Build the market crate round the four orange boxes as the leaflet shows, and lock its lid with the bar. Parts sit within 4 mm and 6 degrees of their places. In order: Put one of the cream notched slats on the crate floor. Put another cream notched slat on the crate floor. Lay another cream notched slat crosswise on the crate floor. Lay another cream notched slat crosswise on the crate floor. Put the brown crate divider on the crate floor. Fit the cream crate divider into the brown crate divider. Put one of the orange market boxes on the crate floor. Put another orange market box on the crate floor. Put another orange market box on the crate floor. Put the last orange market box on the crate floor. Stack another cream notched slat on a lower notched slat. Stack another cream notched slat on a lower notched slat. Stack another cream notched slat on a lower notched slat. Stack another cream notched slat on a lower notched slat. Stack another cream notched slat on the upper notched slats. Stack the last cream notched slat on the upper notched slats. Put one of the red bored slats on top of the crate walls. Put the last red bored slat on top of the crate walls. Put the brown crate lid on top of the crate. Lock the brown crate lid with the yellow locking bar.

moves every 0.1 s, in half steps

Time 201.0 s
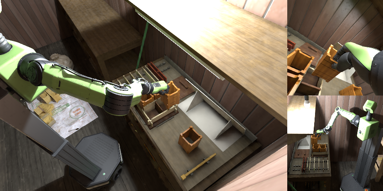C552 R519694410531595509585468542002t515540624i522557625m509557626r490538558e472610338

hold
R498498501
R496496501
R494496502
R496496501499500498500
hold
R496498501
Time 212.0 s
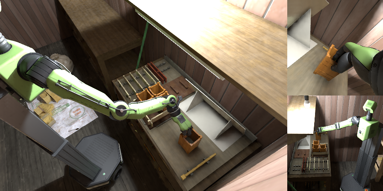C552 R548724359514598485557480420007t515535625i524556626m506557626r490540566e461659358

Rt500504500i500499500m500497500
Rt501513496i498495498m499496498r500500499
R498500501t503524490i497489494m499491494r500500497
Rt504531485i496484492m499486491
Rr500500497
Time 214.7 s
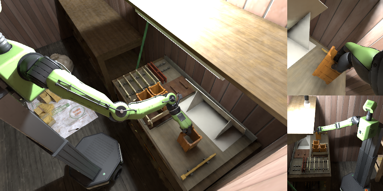C552 R548718359514597481557477421002t515538624i520556626m505555626r490538558e461658356

R493420515486498498500
R487414537488488497500
R479414560489480498500
R471422576492472499500
R467426583493468497500
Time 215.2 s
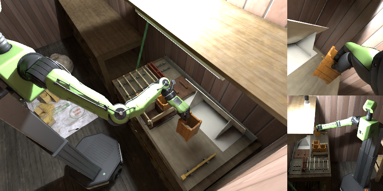C552 R543697372521595475567468434002t515538624i520556626m505555626r490538558e462654350

R463432586494464499500
R462436587496462498500
R462442587497462500500
R462446587499460498500
R462454587500460500500
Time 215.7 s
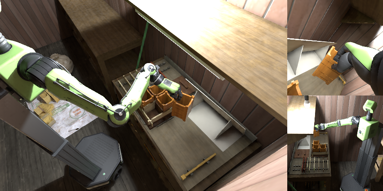C552 R534682394530594481585465461002t515538624i520556626m505555626r490538558e462652347

R461462585502460499500
R461472585503460500500
R464478583503460500500
R466484582503460500500
R467490583504460499500
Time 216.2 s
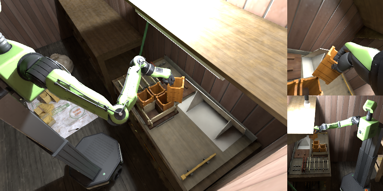C552 R525676416534594494594466492002t515538624i520556626m505555626r490538558e461656351

R471494586506462498500
R473494586506462498500
R478496582506464495500
R481496576506466495500
R484498563505474494500
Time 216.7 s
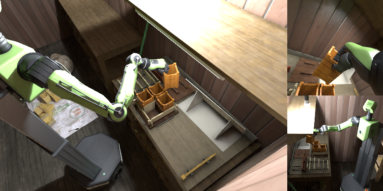C552 R519675437535593510591463520002t515538624i520556626m505555626r490538558e456664360

R488498548504480495500
R493498527503488498500
R497498510502496499500
hold
R499498498
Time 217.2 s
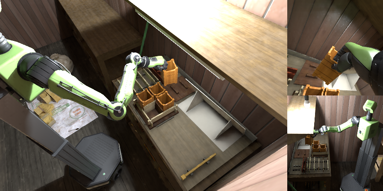C552 R518675442536592513589462526002t515538624i520556626m505555626r490538558e455667363

hold
hold
hold
B496500502
B486500506
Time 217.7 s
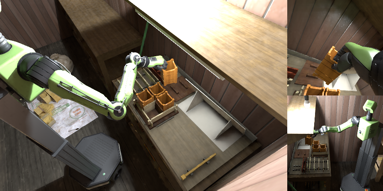C552 R517676443535593514589462527002t515538624i520556626m505555626r490538558e455667363

B471500511
B456500512
B445500513
B440500517
B440500519
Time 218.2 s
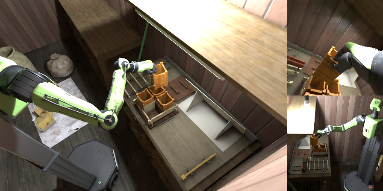C552 R500675433534592517586462534002t515538624i520556626m505555626r490538558e445667352

B444501518
B453501516
B466501513
B482501508
hold
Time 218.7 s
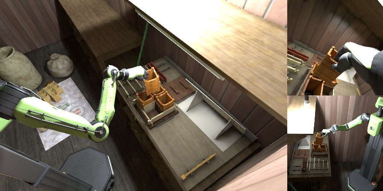C552 R488675423534592518584462537002t515538624i520556626m505555626r490538558e437667338

hold
hold
hold
hold
hold
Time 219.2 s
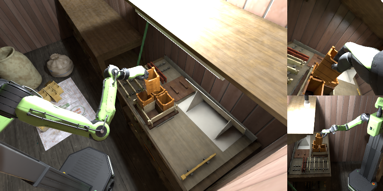C552 R489675424534592518585462537002t515538624i520556626m505555626r490538558e437667338

hold
hold
hold
hold
R495500469499500496500 B500500500
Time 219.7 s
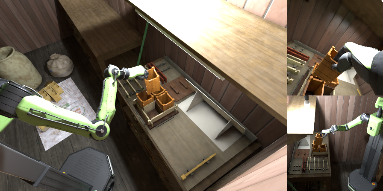C552 R489675424534592518584462538002t515538624i520556626m505555626r490538558e437667338

R493504439499502491500
R491508413496500488500
R491510403493500487500
R489514407489498488500
R488520419487496492500
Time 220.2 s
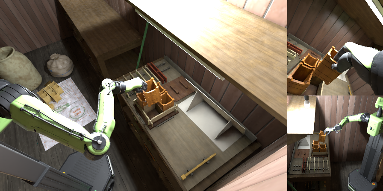C552 R487678402543589513580456541002t515538624i520556626m505555626r490538558e446648312

R487532438486494498500
R489540451488494504500
R495544466493492507500
R503542480498492511500e535386544
R505542489499492513500e521430536
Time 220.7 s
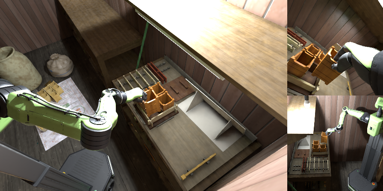C552 R487688393537592510579463549002t515539624i520556626m505555626r490538558e456615312

R506540495499492513500e507474517
R509534496501492512500e501498502
R506520495e500498500
Re500498500
R498500501501500502500
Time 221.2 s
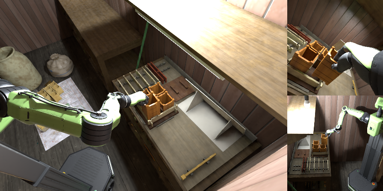C552 R488694392530595512579468552002t515539624i520556626m505555626r490538558e457612313

hold
hold
hold
hold
hold
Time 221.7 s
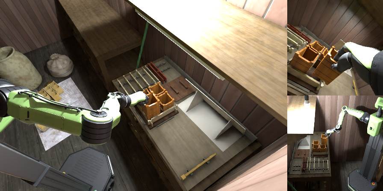C552 R488694392530595512580468552002t515539624i520556626m505555626r490538558e457611314

hold
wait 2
R501496502499498498500
R503496500
R503496500
R503496500500500497500
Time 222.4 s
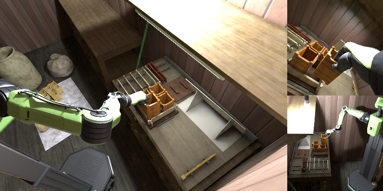C552 R488694392530595512579468553002t515539624i520556626m505555626r490538558e457611314

R503496500e495514489
R503498500502500499500e499504498
R507502507504496502500e498506497
R512504513506494505500
R512506513508492504500
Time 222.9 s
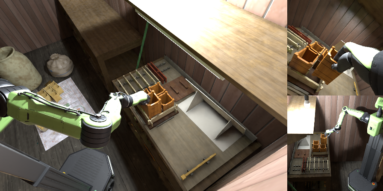C552 R490694393529595514578468554002t515539624i520556626m505555626r490538558e456614312

R509508513508492501500
R506516508507496500500
R502520503504498499500
R499518506503498498500
R500512510
